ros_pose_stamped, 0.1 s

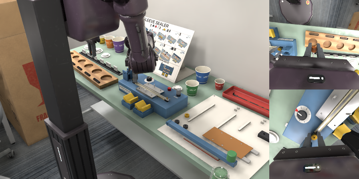R 342 70 82, 0 0 -100, -77 -64 0, 21. L 248 295 190, 0 0 -100, 5 100 0, 17. Base. Camera -479 -870 779, 56 65 -52, 73 -68 -6
right_pose: {position: {x: 0.3421, y: 0.0703, z: 0.0819}, orientation: {x: 0.906, y: -0.424, z: 0.001, w: 0.002}}
right_gripper: {position: 0.0206}
left_pose: {position: {x: 0.2484, y: 0.2950, z: 0.1903}, orientation: {x: -0.027, y: -1.000, z: 0.002, w: 0.002}}
left_gripper: {position: 0.0167}
base: {forward: 0.0000, left: 0.0000, turn_left: 0.000}

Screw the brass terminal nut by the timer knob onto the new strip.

right_pose: {position: {x: 0.3419, y: 0.0699, z: 0.0821}, orientation: {x: 0.896, y: -0.444, z: 0.001, w: 0.002}}
right_gripper: {position: 0.0000}
left_pose: {position: {x: 0.2481, y: 0.2951, z: 0.1904}, orientation: {x: -0.027, y: -1.000, z: 0.002, w: 0.002}}
left_gripper: {position: 0.0000}
